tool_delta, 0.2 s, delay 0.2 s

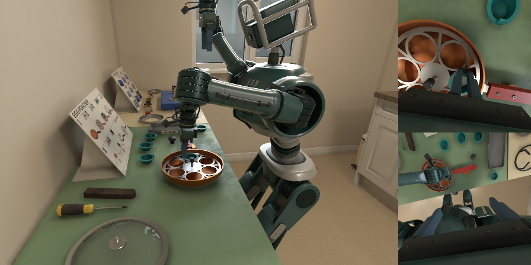R 31 54 1022, 0 100 0, -14 0 99, 110. L -63 458 879, -11 99 -2, -13 0 99, 13. Base. Camera 514, 0 38 92, 100 0 0

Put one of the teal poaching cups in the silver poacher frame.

R500500500 L499500503500500500488 B500500500
